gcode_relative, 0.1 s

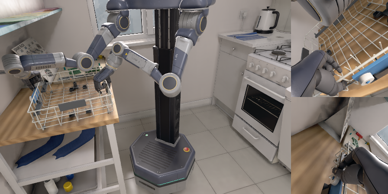R 508 -497 922, -15 -10 -98, -65 -74 18, 0, tips 25 49 122, 18 50 125, 6 45 63, -10 43 56, -22 41 51. L 334 -165 897, 0 -1 -100, -76 65 -1, 11, tips 15 -28 124, 15 -64 125, 6 -43 75, -10 -40 66, -21 -39 59. Base. Camera 924 474 1328, -73 -47 -50, -51 86 -6

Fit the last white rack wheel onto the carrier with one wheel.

T1 G91 G1 X0.9 Y-0.6 Z0.6
T2 G91 G1 X-0.5 Y0.4 Z0.0 A0.0 B0.0 C0.0 S0.0
